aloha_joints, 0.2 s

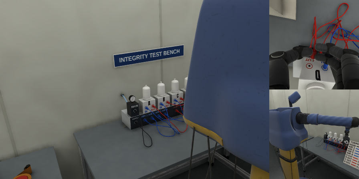R joints 82 71 -104 97 -63 -8 27, 687 -590 160, 10 1 -100, 2 100 1, 4, tips 0 -15 158, 15 11 158, -15 12 160. Torso joints 933. Base. Camera -361 719 799, 79 -52 -32, -57 -82 -6
[1.431, 1.231, -1.819, 1.701, -1.106, -0.137, 0.466, 0.03, 0.000, -0.015, 0.158, 0.015, 0.011, 0.158, -0.015, 0.012, 0.160, 0.933, 0.000, 0.000, 0.000]

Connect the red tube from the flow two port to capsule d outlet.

[1.426, 1.196, -1.826, 1.646, -1.089, -0.131, 0.475, 0.00, 0.000, 0.004, 0.146, 0.015, -0.003, 0.151, -0.015, -0.004, 0.151, 0.932, 0.000, 0.000, 0.000]
